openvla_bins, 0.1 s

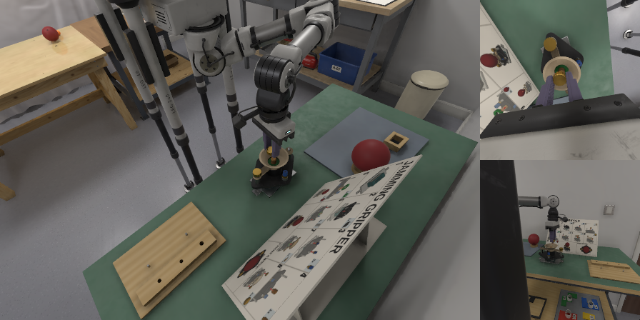R 88 -30 624, 9 63 77, -55 -61 57, 24. Base. Camera 618, -9 -63 -77

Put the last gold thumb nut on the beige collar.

141 119 135 127 120 118 32 128 128 128
